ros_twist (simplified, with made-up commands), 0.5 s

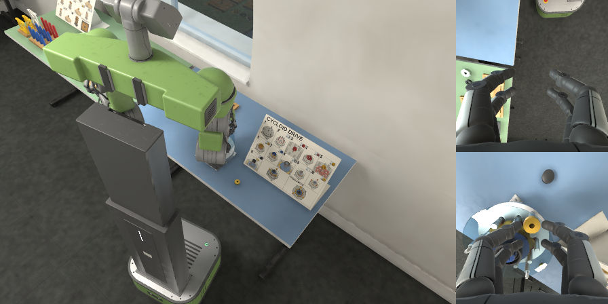R 504 -42 143, 0 0 -100, 55 -84 0, 32, tips 18 -24 147, 18 24 147, -18 24 147, -18 -24 146. L 281 519 350, 1 0 -100, -100 6 -1, 56, tips 19 36 146, 18 -36 146, -18 -36 146, -18 36 146. Base. Camera -587 -561 1462, 57 26 -78, 45 -89 4

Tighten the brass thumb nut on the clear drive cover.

right_twist: {linear: {x: 0.013, y: -0.010, z: -0.001}, angular: {x: 0.00, y: 0.00, z: 0.92}}
right_gripper: {position: 0.032}
right_thumb: {thumb_x: 0.000, thumb_y: 0.000, thumb_z: 0.000}
right_index: {index_x: 0.000, index_y: 0.000, index_z: 0.000}
right_middle: {middle_x: 0.000, middle_y: 0.000, middle_z: 0.000}
right_ring: {ring_x: 0.000, ring_y: 0.000, ring_z: 0.000}
left_twist: {linear: {x: 0.000, y: 0.000, z: 0.000}, angular: {x: 0.00, y: 0.00, z: 0.00}}
left_gripper: {position: 0.056}
left_thumb: {thumb_x: 0.000, thumb_y: 0.000, thumb_z: 0.000}
left_index: {index_x: 0.000, index_y: 0.000, index_z: 0.000}
left_middle: {middle_x: 0.000, middle_y: 0.000, middle_z: 0.000}
left_ring: {ring_x: 0.000, ring_y: 0.000, ring_z: 0.000}
cmd_vel: {linear: {x: 0.000, y: 0.000}, angular: {z: 0.000}}
